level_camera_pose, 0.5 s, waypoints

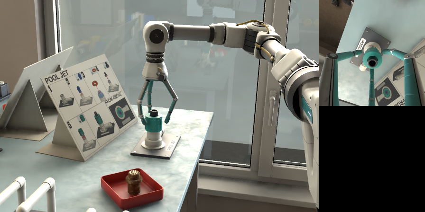R -7 530 1461, 0 100 0, -97 0 24, 71, tips 0 -42 199, 37 21 199, -36 21 199. Base. Camera 638, 1 31 95, 100 -2 0
R498633615500600500403500524071t500500500i500500500m500500500 B500500500

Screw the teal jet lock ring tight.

R498633615500600500403500525039t500510500i490495499m510494499
